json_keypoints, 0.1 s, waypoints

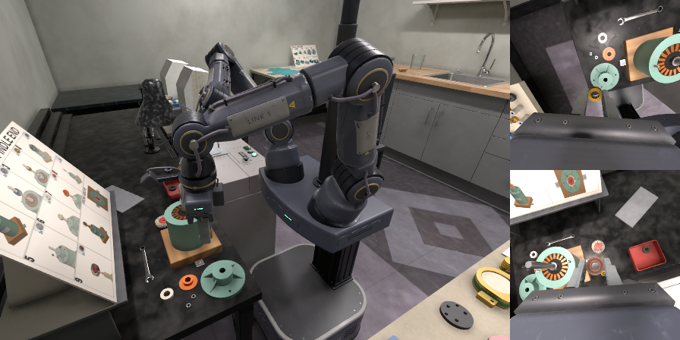R 462 -116 976, 52 -11 -84, -22 -98 0, 33. L 501 198 973, -1 0 -100, -35 -94 0, 25. Base. Camera 609 622 1366, -41 -77 -49, -88 48 0
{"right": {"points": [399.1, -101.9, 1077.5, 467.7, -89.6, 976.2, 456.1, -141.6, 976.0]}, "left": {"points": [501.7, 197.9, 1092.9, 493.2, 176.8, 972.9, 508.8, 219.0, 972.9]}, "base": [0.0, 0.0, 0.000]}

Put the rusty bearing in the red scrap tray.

{"right": {"points": [385.0, -161.5, 1029.5, 451.6, -163.8, 929.2, 447.9, -183.5, 929.3]}, "left": {"points": [501.3, 198.0, 1092.7, 497.5, 188.7, 972.7, 504.4, 207.4, 972.7]}, "base": [-0.5, -0.6, 0.000]}
